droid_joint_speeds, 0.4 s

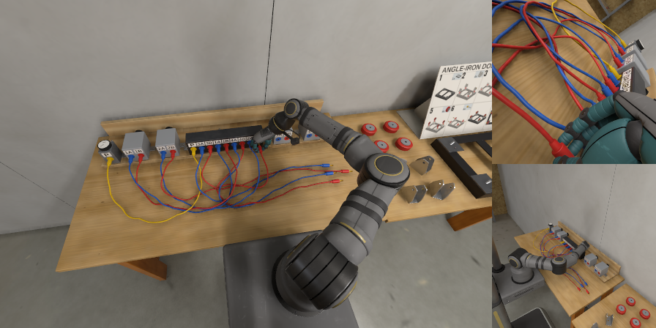R joints 59 86 83 87 -52 63 -75, 522 15 906, 11 0 -99, 0 100 0, 8, tips 12 27 104, 19 48 105, 5 48 105. Torso joints 591. Base. Head -9 55. Camera 11 147 1553, 57 -9 -82, -15 -99 0

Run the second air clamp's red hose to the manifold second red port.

[-0.11, 0.01, 0.00, -0.16, 0.02, 0.05, -0.06, 1.00, 0.000, 0.003, -0.005, 0.000, 0.000, 0.000, 0.000, 0.000, -0.003, 0.000, 0.000, 0.000, 0.000, 0.00, 0.00]
